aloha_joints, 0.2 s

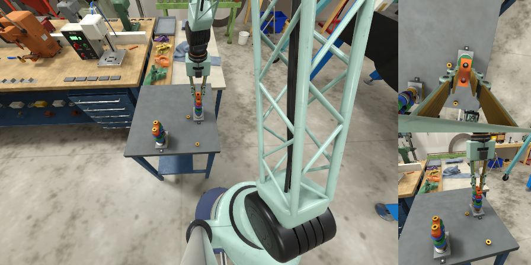R joints -16 34 117 0 30 16, 675 180 200, 0 0 -100, 0 -100 0, 29. Torso joints 260. Camera 47 207 793, 51 -3 -86, -5 -100 0
[-0.273, 0.587, 2.034, -0.004, 0.523, 0.277, 0.17, 0.260]

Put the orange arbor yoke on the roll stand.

[-0.273, 0.596, 2.040, -0.004, 0.506, 0.277, 0.11, 0.260]
